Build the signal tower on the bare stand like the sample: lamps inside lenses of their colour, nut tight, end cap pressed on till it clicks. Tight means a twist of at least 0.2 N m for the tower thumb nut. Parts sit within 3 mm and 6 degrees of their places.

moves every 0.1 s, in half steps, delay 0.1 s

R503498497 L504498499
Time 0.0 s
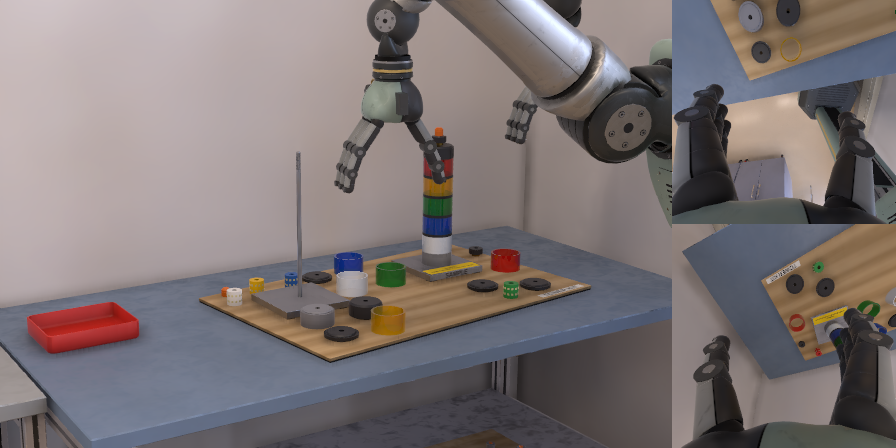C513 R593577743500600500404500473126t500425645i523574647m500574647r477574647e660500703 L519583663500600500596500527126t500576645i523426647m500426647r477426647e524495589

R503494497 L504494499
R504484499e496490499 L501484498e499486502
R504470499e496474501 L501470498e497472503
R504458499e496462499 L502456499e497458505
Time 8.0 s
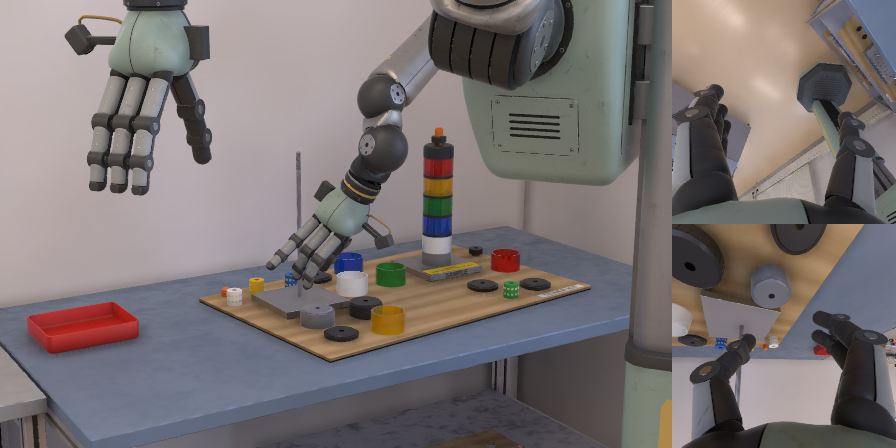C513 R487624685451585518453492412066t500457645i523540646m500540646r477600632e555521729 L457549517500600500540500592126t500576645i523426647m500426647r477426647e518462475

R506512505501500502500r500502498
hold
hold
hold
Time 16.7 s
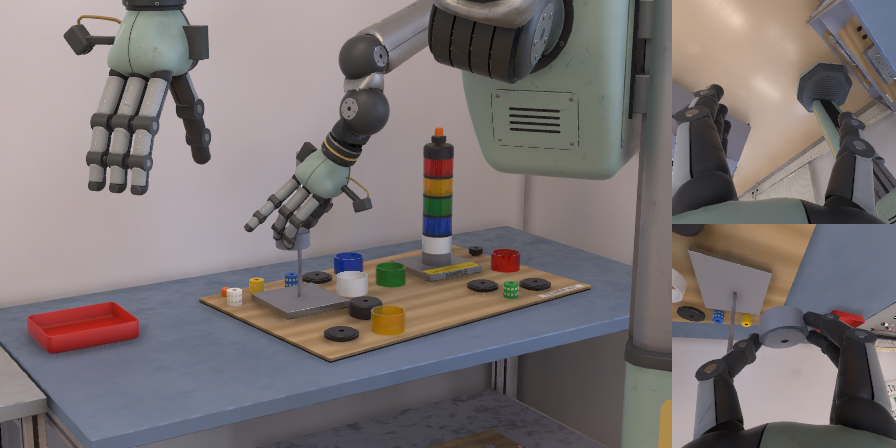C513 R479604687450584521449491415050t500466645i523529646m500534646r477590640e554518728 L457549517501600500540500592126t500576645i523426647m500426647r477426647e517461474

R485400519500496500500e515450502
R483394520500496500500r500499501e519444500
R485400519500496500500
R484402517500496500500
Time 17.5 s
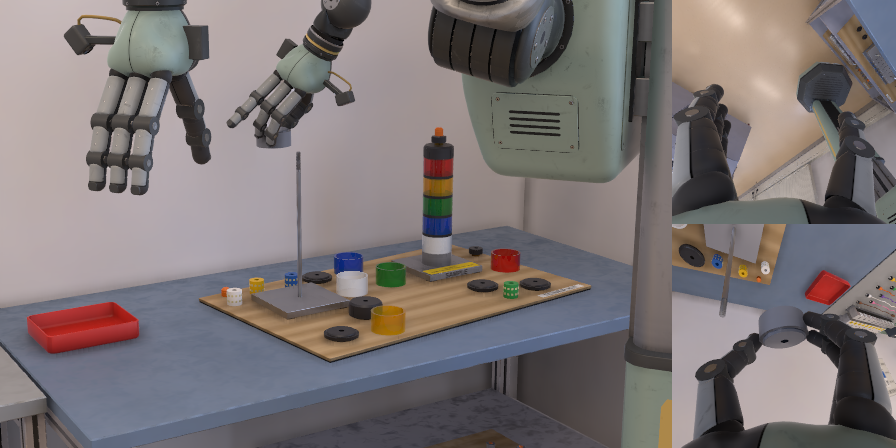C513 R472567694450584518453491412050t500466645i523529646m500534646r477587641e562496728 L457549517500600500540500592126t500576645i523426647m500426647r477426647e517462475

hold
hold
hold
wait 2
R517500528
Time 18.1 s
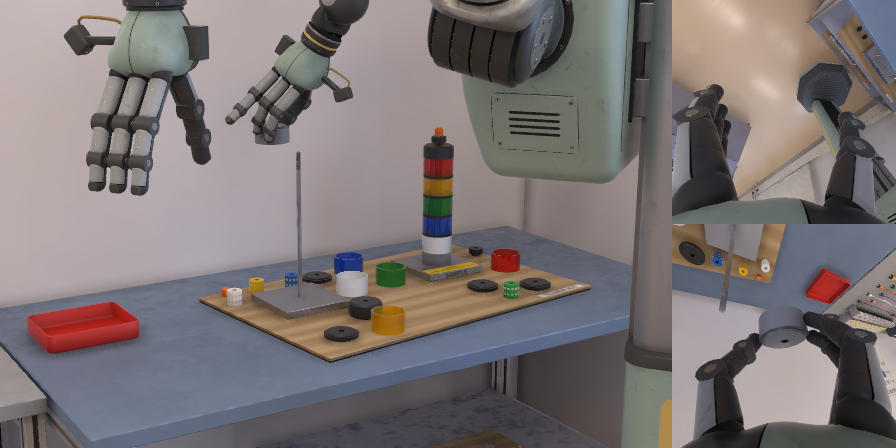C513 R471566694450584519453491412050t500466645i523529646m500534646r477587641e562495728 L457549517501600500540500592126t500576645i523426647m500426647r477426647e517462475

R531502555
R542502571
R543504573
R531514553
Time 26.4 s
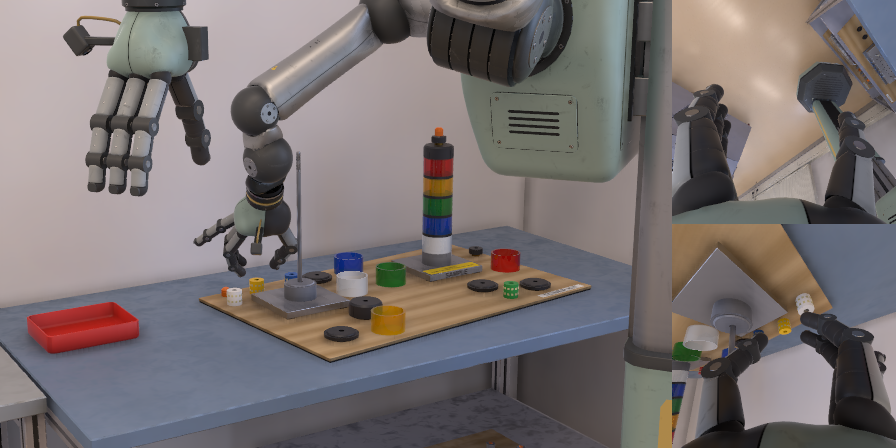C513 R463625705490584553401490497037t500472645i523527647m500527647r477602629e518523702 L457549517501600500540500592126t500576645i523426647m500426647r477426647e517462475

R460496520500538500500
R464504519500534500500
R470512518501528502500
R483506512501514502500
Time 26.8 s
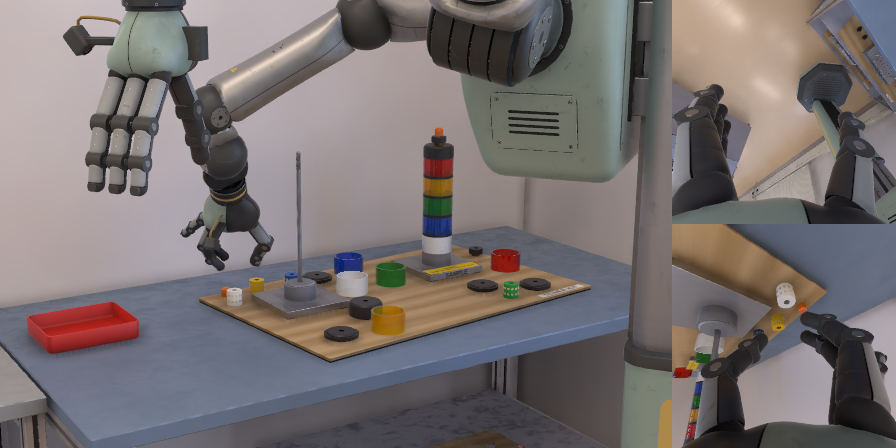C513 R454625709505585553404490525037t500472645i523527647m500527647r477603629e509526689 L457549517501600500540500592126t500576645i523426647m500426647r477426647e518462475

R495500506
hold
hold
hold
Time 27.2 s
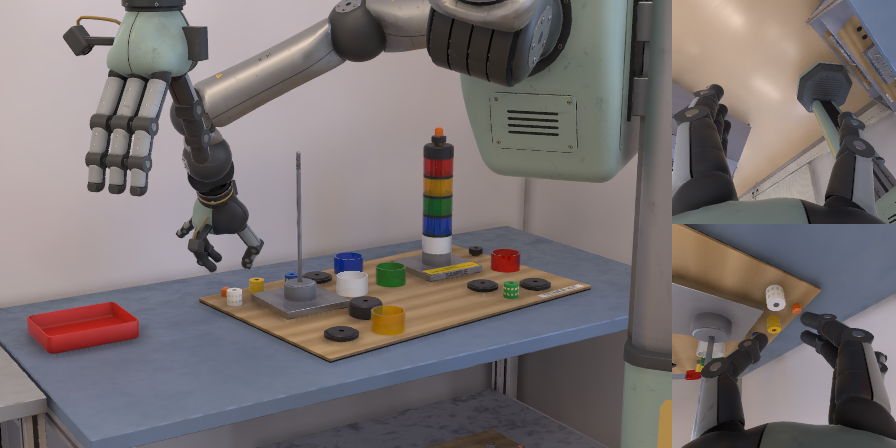C513 R452626711508584553405490531037t500472645i523527647m500527647r477603629e507528684 L457549517501600500540500592126t500576645i523426647m500426647r477426647e518462475

hold
R504520499
R506542498t500502500i500498500m500498500
R508550498t500504500i500495500m500495500
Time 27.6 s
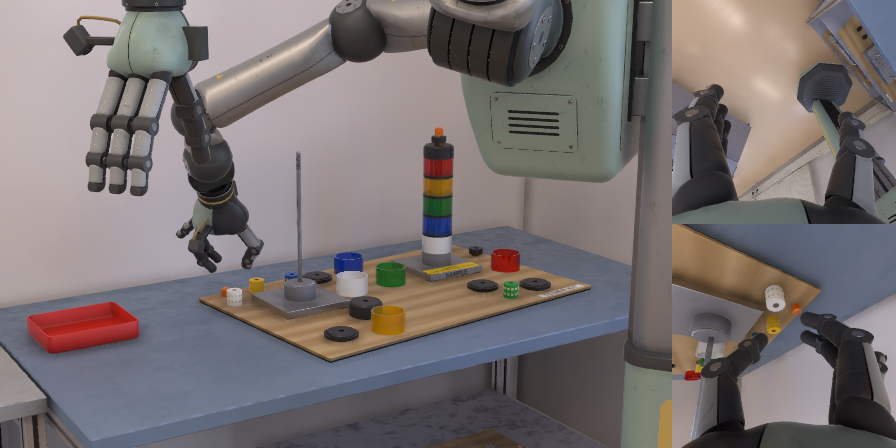C513 R452627711508584553405490531037t500472645i523527647m500527647r477603629e507530684 L457549517501600500540500592126t500576645i523426647m500426647r477426647e518462475

R506546500t500503499i500498499m500498499r500499501
R504538501t500501500i500499500m500499500r500500501
R502526501t500504500i500497500m500497500
R502514499t500504500i500496500
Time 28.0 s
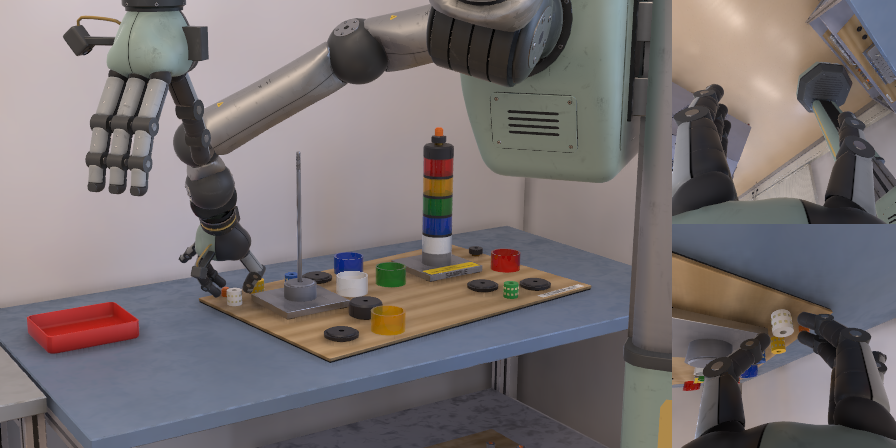C513 R452638710508584553405490531031t500475645i523524646m500524646r477603629e507537680 L457549517501600500540500592126t500576645i523426647m500426647r477426647e518462475

R504504499t500505500m500496500
R504500501t500505500i500495500m500496500r500501499
Rt500504500m500496500
Rt500499500i500496500m500501500
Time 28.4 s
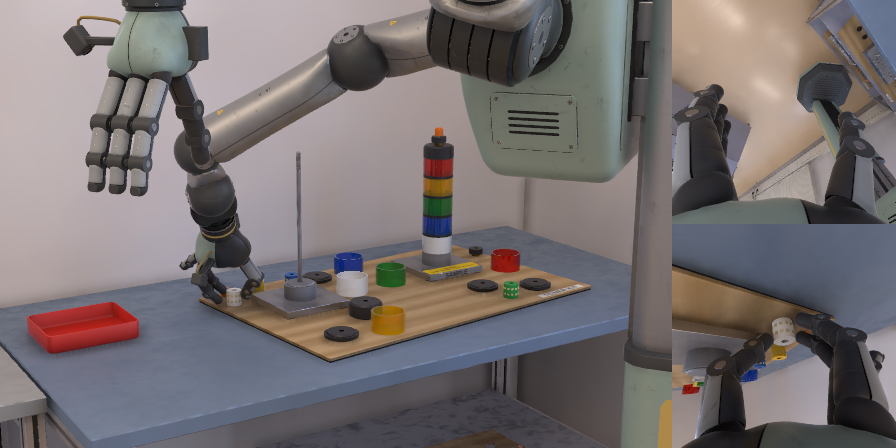C513 R452640710508584553405490531024t500479645i523520646m500521646r477601630e507539679 L457549517501600500540500592126t500576645i523426647m500426647r477426647e518462475

Rt500502499i500500499m500498499r500501499
Rt500505498i500498499m500496498r500499501
Rt500509497i500496498m500493498r500495504
Rr500493506
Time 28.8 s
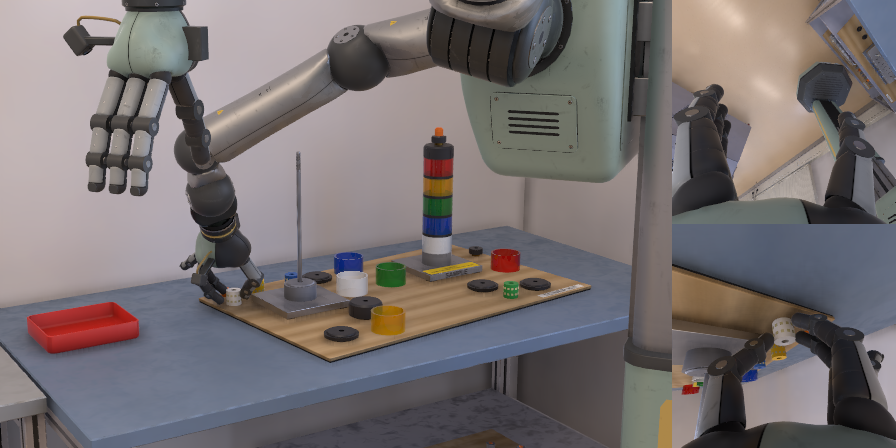C513 R452640710508584553405490531022t500480644i523517646m500520646r477600631e507539679 L457549517501600500540500592126t500576645i523426647m500426647r477426647e518462475

Rm500493498r500493506
R502494501m500491498r500494505
R504468501i500499500r500494504
R504440501
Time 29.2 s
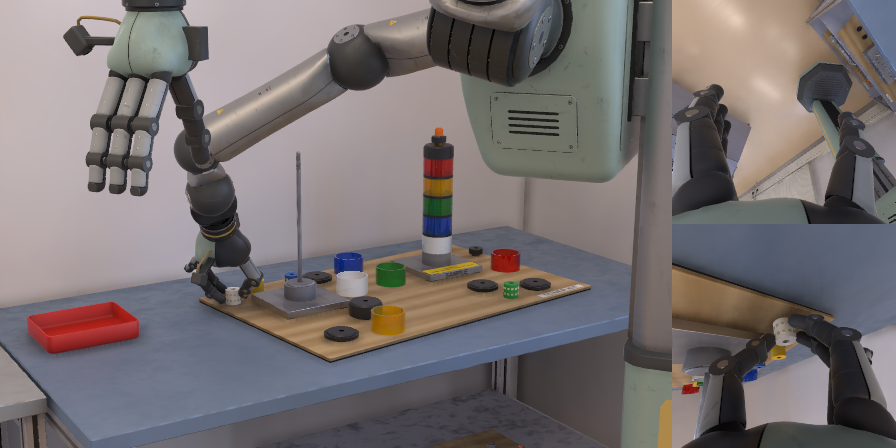C513 R452639710508584553405490531021t500482644i523514644m500521647r477592638e507539679 L457549517501600500540500592126t500576645i523426647m500426647r477426647e518462475

R509420501500488500500e509430550
R513416500500474500500r500496502
R515416502500466500500r500495503
R515426502500464500500
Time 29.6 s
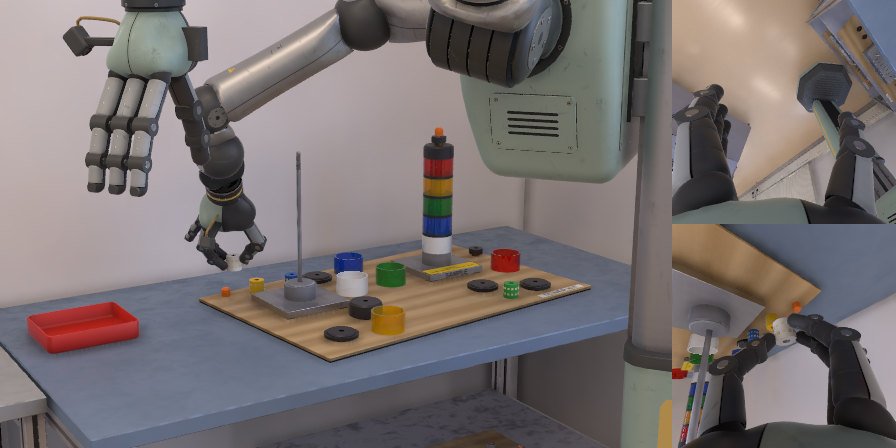C513 R453622710500584554402489518021t500482644i523513644m500521647r477587641e510525690 L457549517501600500540500592126t500576645i523426647m500426647r477426647e518462475

R513430502500464500500r500495503
R513432500499464498500
R513436500499464498500e539442540
R513438502500464500500
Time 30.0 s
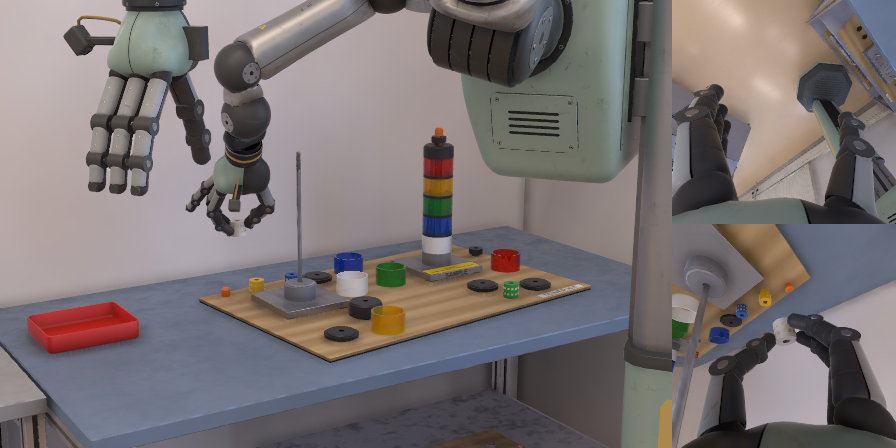C513 R455607710486584552401489490021t500482644i523513644m500521647r477583643e518511703 L457549517501600500540500592126t500576645i523426647m500426647r477426647e518462475

R515440502500464500500
R513440502498464501500
R514440504498464501500
R518442503500464500500
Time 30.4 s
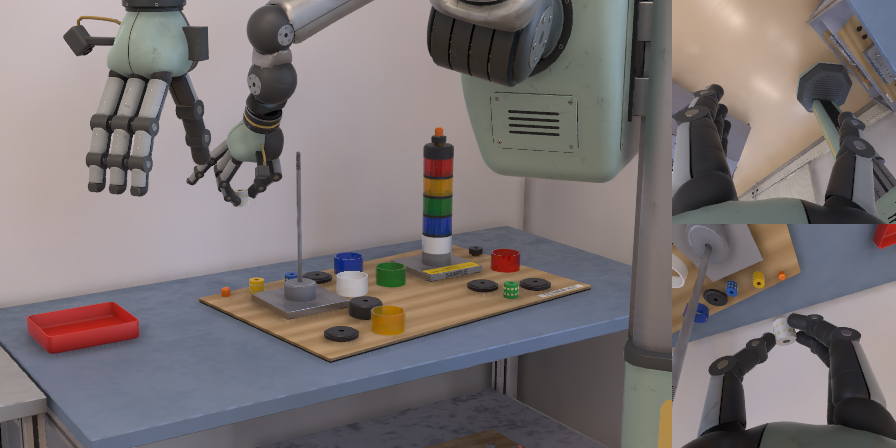C513 R457594710472584546407489464021t500482644i523513644m500521647r477582644e529500712 L457549517501600500540500592126t500576645i523426647m500426647r477426647e518462475

R520442502500464500500
R521440502499464498500
R528442502499464498500e575474534
R534444502498464501500e583480533
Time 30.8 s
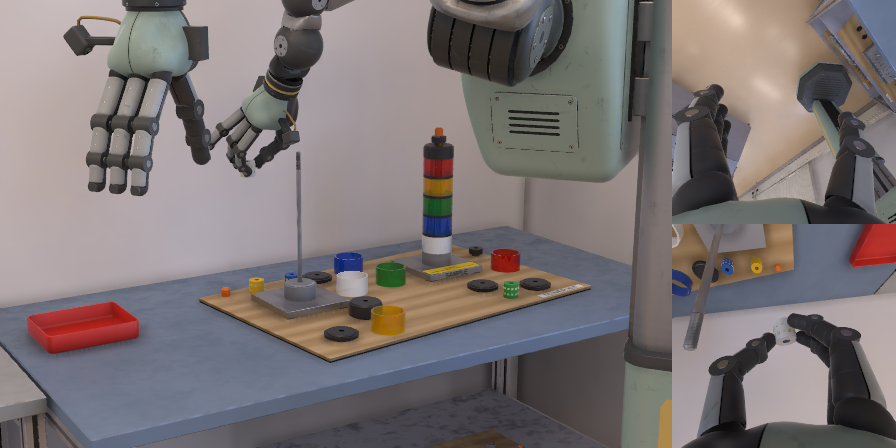C513 R461582710461584537421490440021t500482644i523513644m500521647r477582644e544494720 L457549517501600500540500592126t500576645i523426647m500426647r477426647e517462475

R542446502498462501500
R553450503500462500500t500506499m500490497
R564458504500464500500
R570470502498466501500
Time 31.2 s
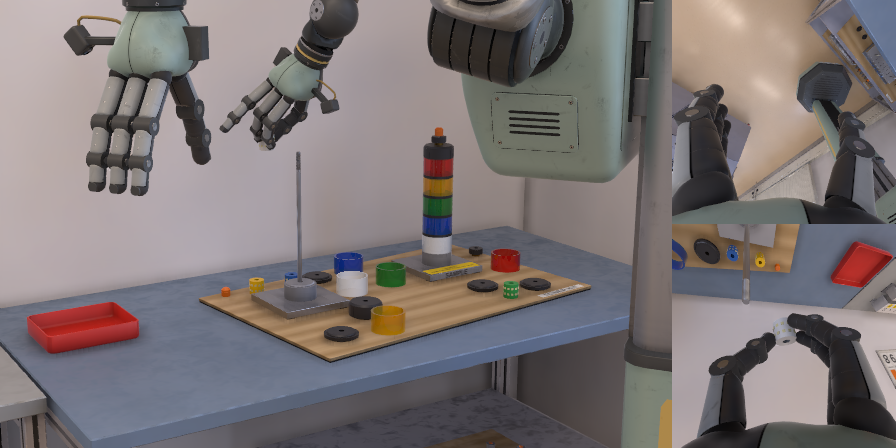C513 R471571710452584525440490420021t500482644i523513644m500521647r477582644e564492728 L457549517501600500540500592126t500576645i523426647m500426647r477426647e517462475

R561494500498476501500
R542514500500488500500
R518514499
hold
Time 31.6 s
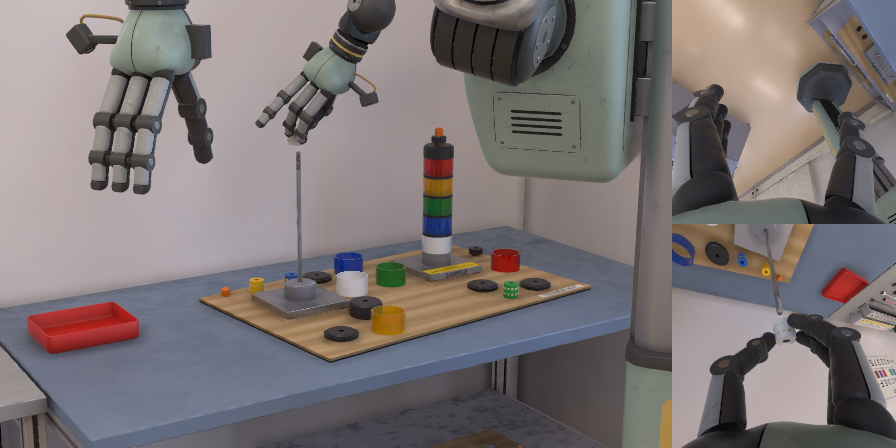C513 R482570711449584517453489412021t500482645i523513644m500521647r477582644e582498732 L457549517500600500540500592126t500576645i523426647m500426647r477426647e517462475

R502500499499500498500
hold
hold
Ri500499500m500489497
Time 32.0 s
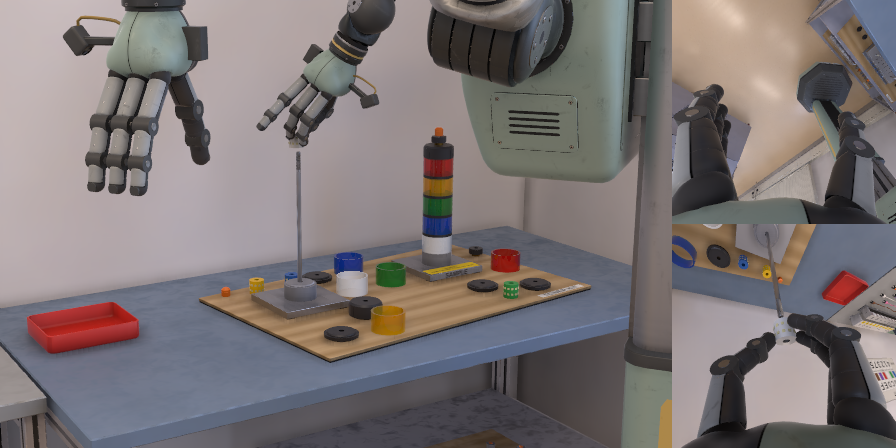C513 R482571711449584517453489412021t500482645i523513644m500521647r477582644e583498732 L457549517501600500540500592126t500576645i523426647m500426647r477426647e517462475

R502498499
R500500500
R502504501
R504506501
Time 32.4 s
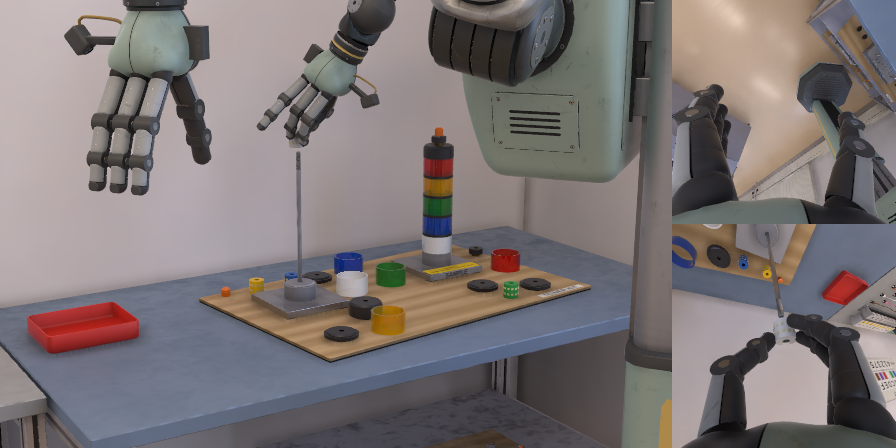C513 R482571711449584517453489412021t500482645i523512644m500521647r477582644e582498732 L457549517501600500540500592126t500576645i523426647m500426647r477426647e517462475

R504506501
R504504499
R502504499
R502504499
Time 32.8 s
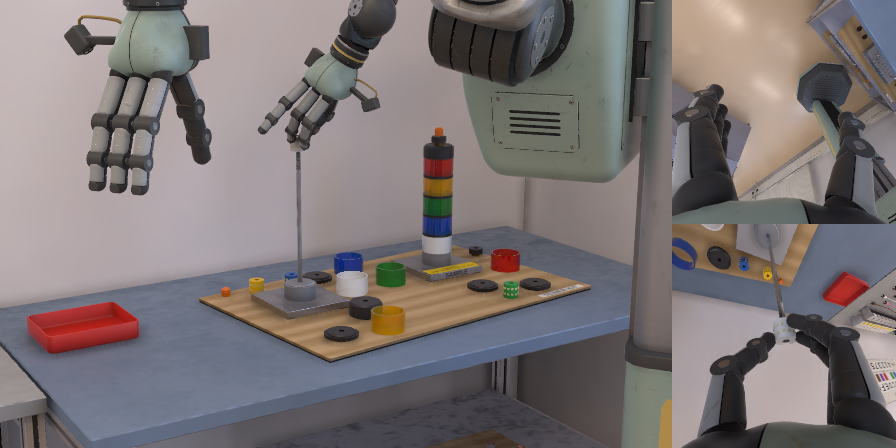C513 R482573711449585517453489412021t500482645i523512644m500520647r477582644e583499732 L457549517501600500540500592126t500576645i523426647m500426647r477426647e517462475

R502504499
R502502499
R502502499
R502504499
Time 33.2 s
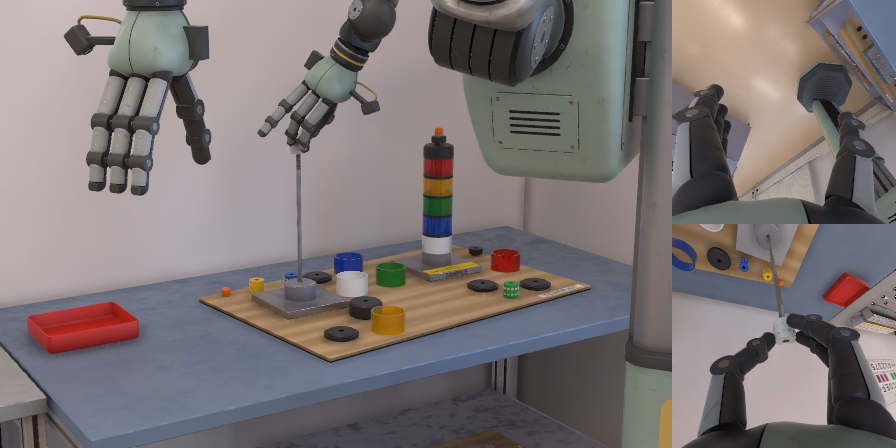C513 R482574711449585517453489412021t500482645i523512644m500520647r477582644e583499732 L457549517501600500540500592126t500576645i523426647m500426647r477426647e517462475

R502504499
R502506499
R502508499
R502510499
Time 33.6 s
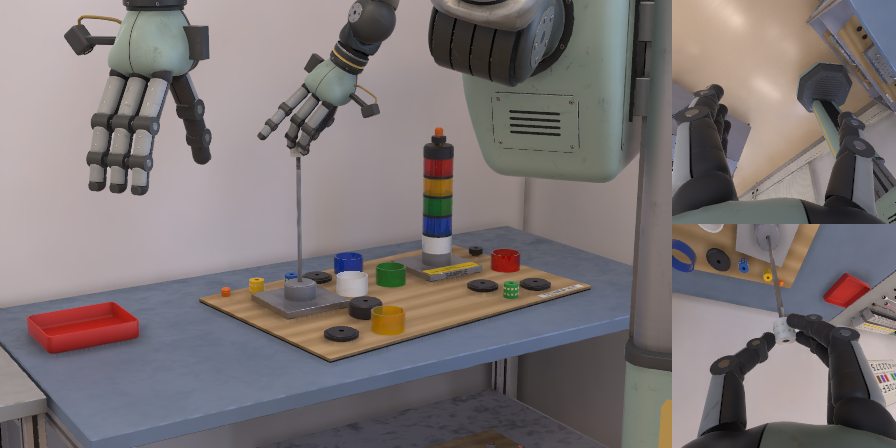C513 R482575711449585517453489412021t500482645i523512644m500520647r477582644e582500732 L457549517501600500540500592126t500576645i523426647m500426647r477426647e517462475

R502510499e496498499
R502506501e498496499
hold
R502500499
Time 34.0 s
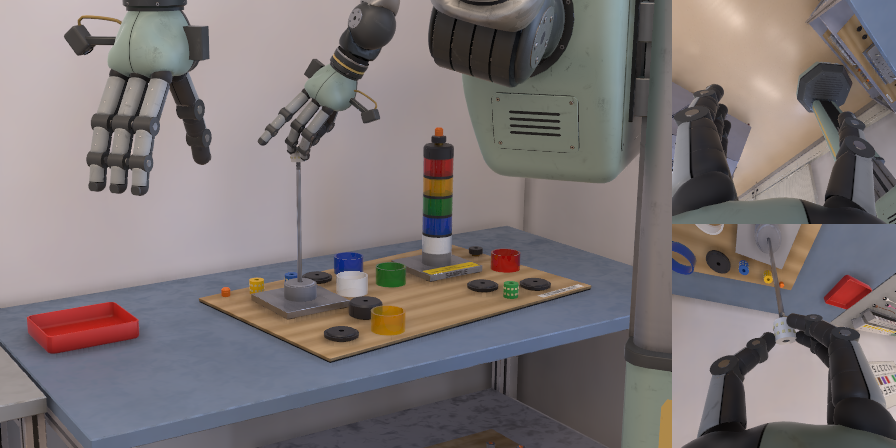C513 R482577711449585517453489412021t500482645i523512644m500521647r477582644e582500732 L457549517501600500540500592126t500576645i523426647m500426647r477426647e517462475

hold
hold
hold
R502504499501500502500
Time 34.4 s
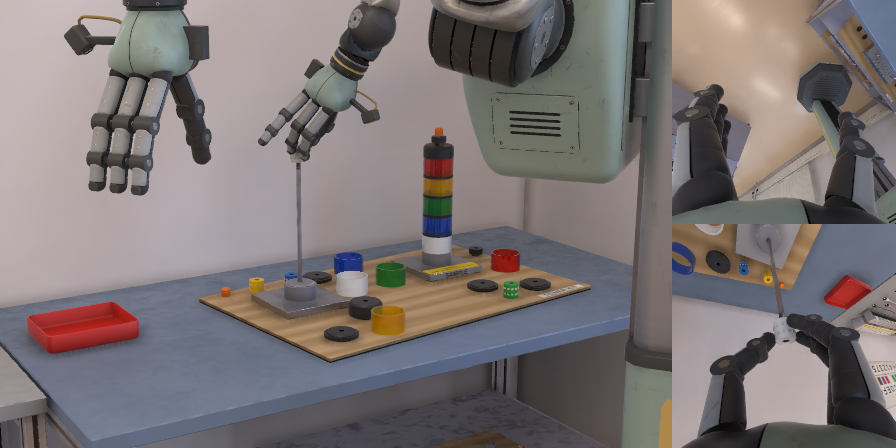C513 R482577711449585517453489412021t500482645i523512644m500521647r477582644e582500732 L457549517501600500540500592126t500576645i523426647m500426647r477426647e517462475

R504514499503500503500
R506534498504500505500
R504554499504500505500
R504570499503500503500
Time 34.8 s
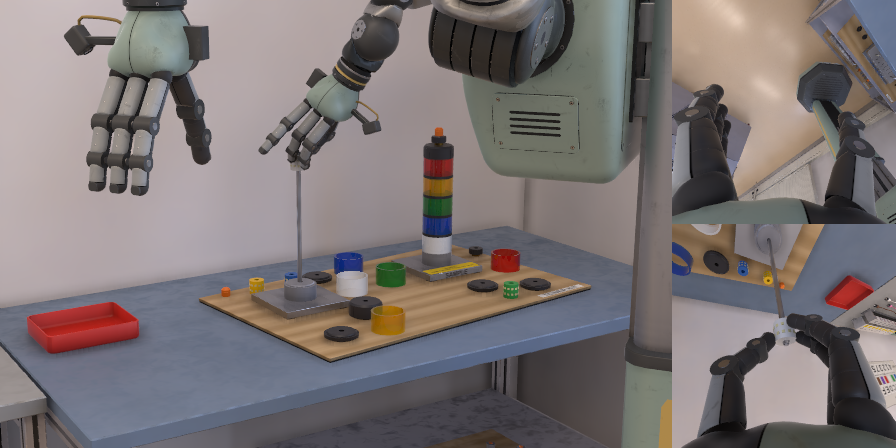C513 R482582710447583519453490412021t500482645i523512644m500520647r477582644e582502733 L457549517501600500540500592126t500576645i523426647m500426647r477426647e517462475

R502576499e491542505
R504578499e489538504
R504580499e488536502
R502578499e490544501
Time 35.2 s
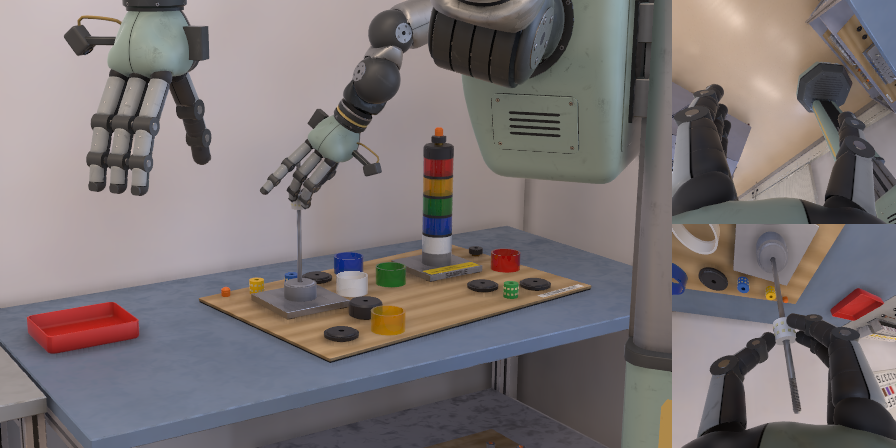C513 R482599711447582520453491412021t500482645i523512644m500520647r477582644e580509734 L457549517501600500540500592126t500576645i523426647m500426647r477426647e517462475

R504580499
R504580499
R502576499
R502568499
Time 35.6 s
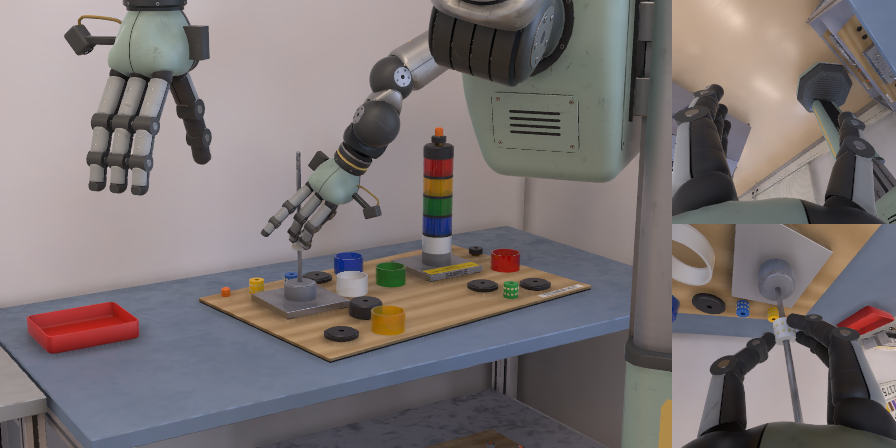C513 R482617711447582520453491412021t500482645i523512644m500520647r477582644e577518734 L457549517500600500540500592126t500576645i523426647m500426647r477426647e517462475

R504558499e491536497
R503542497e498532499
R504526499e495518497
R502512499
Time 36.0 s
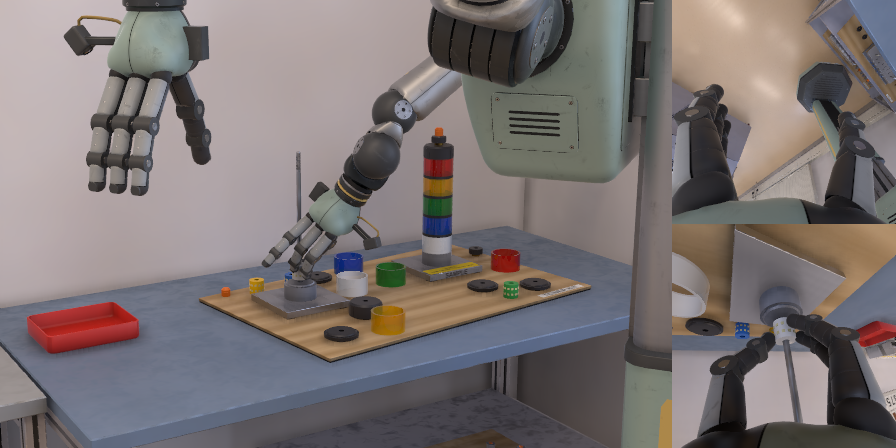C513 R482629710447582519453490412021t500482645i523512644m500520647r477582644e575525733 L457549517501600500540500592126t500576645i523426647m500426647r477426647e517462475

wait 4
R502500499t500505498i500499500m500491497
Rt500502499i500499500m500497499
Rt500499500i500501500m500501500
hold
Rt500499500i500502500m500501500
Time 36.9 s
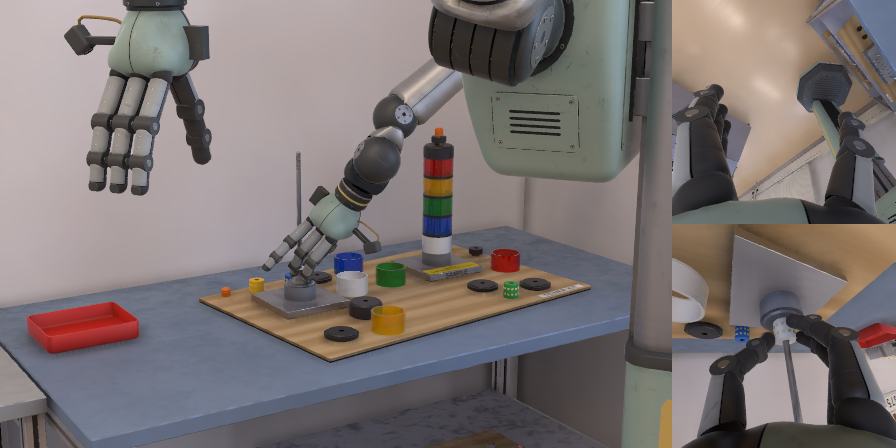C513 R482630710446582519453490412022t500481645i523511644m500521647r477582644e574526733 L457549517501600500540500592126t500576645i523426647m500426647r477426647e517462475

Rt500499500i500502500m500501500
Rt500496500i500504500m500503500
R506496498t500492500i500509501m500506500r500507496
R526482482t500489500i500513502m500509500r500512493
R547468463499500498500t500488500i500515502m500510500r500512492
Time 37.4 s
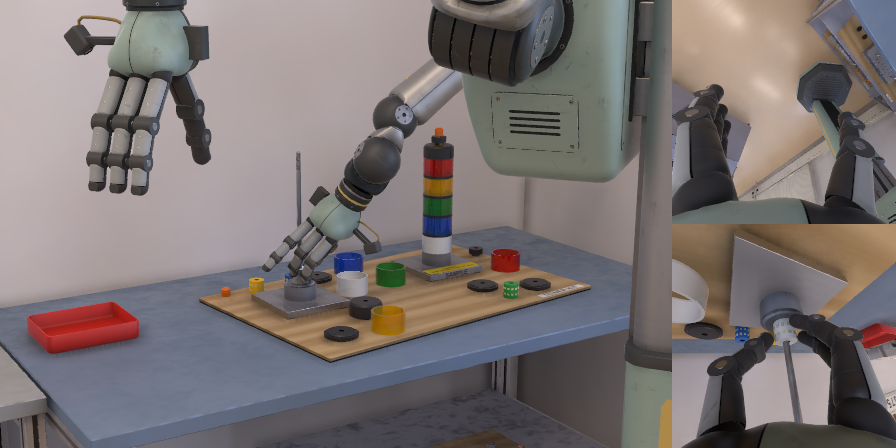C513 R482630710447582519453490412029t500478645i523516645m500525647r477583643e574526733 L457549517501600500540500592126t500576645i523426647m500426647r477426647e517462475

R550470443495498489500t500488500i500515502m500511500r500510493
R543478428487498479500t500488500i500515501m500511500r500508494
R528490427484498469500t500489500i500512500m500509500r500508493e431482494
R516498430483496465500r500506495e415482488
